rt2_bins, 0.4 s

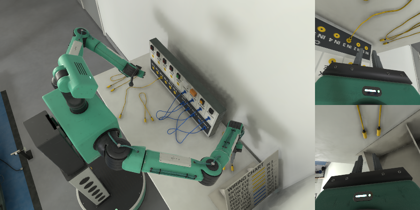R 584 -554 906, -47 -43 -77, 67 -74 0, 30. L 589 274 960, 60 23 -77, -36 93 -1, 28. Base. Camera -26 -627 2127, 37 43 -82, 77 -64 0

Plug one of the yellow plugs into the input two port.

0 128 128 128 128 128 128 186 111 143 136 129 127 178 179 128 128 128
